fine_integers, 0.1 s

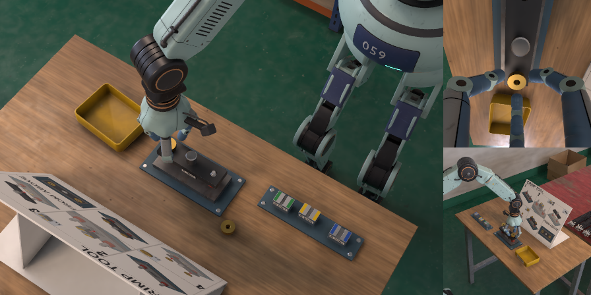R 507 -248 85, 0 0 -100, 90 -44 0, 38, tips 0 -27 147, 23 13 146, -24 13 147. Base. Camera 996 180 1191, -42 -26 -87, -54 84 1
50656,-24801,8535,-26615,-16688,82,3848,0,-2736,14681,2344,1330,14630,-2392,1338,14699,0,0,0

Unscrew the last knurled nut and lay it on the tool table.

50754,-24847,8535,-29961,-9641,5,3842,0,-2771,14677,2339,1401,14637,-2378,1336,14704,-6,1,0
